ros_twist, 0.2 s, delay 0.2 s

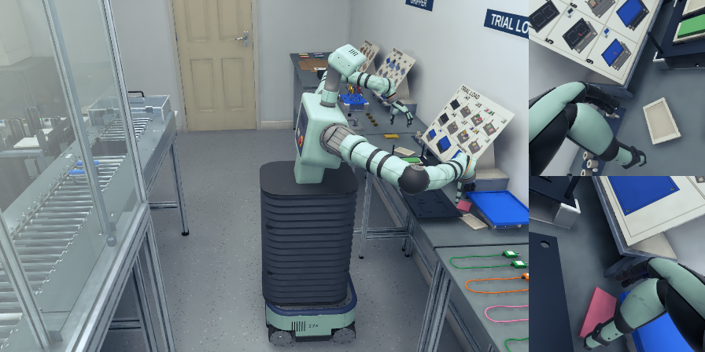R 554 -259 44, 0 1 -100, 78 63 1, 80, tips 13 -7 104, 18 86 105, 3 86 106. L 472 289 142, 0 0 -100, -85 52 0, 67, tips 13 0 105, 18 -79 105, 3 -79 105. Base. Camera -231 -1599 877, 1 88 -47, 100 -3 -3

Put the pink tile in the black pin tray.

right_twist: {linear: {x: 0.007, y: -0.005, z: -0.019}, angular: {x: 0.00, y: 0.01, z: 0.40}}
right_gripper: {position: 0.080}
right_thumb: {thumb_x: 0.000, thumb_y: 0.000, thumb_z: 0.000}
right_index: {index_x: 0.000, index_y: 0.000, index_z: 0.000}
right_middle: {middle_x: 0.000, middle_y: 0.000, middle_z: 0.000}
left_twist: {linear: {x: 0.000, y: 0.000, z: 0.000}, angular: {x: 0.00, y: 0.00, z: 0.00}}
left_gripper: {position: 0.067}
left_thumb: {thumb_x: 0.000, thumb_y: 0.000, thumb_z: 0.000}
left_index: {index_x: 0.000, index_y: 0.000, index_z: 0.000}
left_middle: {middle_x: 0.000, middle_y: 0.000, middle_z: 0.000}
cmd_vel: {linear: {x: 0.000, y: 0.000}, angular: {z: 0.00}}
